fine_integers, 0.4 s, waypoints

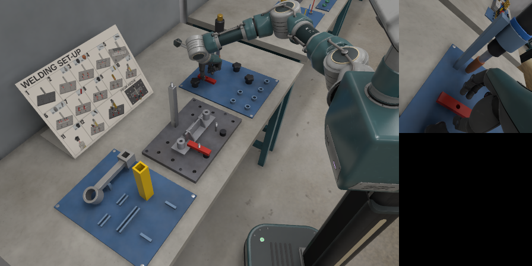R 418 -580 32, 0 0 -100, -52 -86 0, 38, tips 15 20 124, 23 73 126, 7 73 126, -10 40 66, -21 39 59. Base. Camera 399 471 860, 3 -65 -76, -100 -6 1
41838,-57956,3159,30238,-8408,32,3810,1525,1998,12440,2334,7315,12554,663,7302,12554,-1001,3966,6624,-2128,3882,5947,0,0,0

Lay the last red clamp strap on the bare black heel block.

42029,-58046,1442,30242,-8374,16,3841,1538,2005,12442,2331,7309,12556,661,7308,12550,-1004,3971,6641,-2100,3897,5861,2,-1,0
